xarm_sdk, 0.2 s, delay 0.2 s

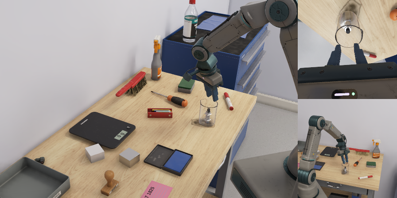R 474 162 130, 7 -30 -95, 97 23 0, 31. Camera -600 745 821, 82 -25 -51, -27 -96 2
arm.set_servo_cartesian([473.5, 161.6, 129.6, -179.8, 17.9, 103.1])
arm.set_gripper_position(237)

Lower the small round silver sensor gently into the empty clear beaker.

arm.set_servo_cartesian([456.7, 154.2, 193.1, -179.6, 18.0, 103.1])
arm.set_gripper_position(338)
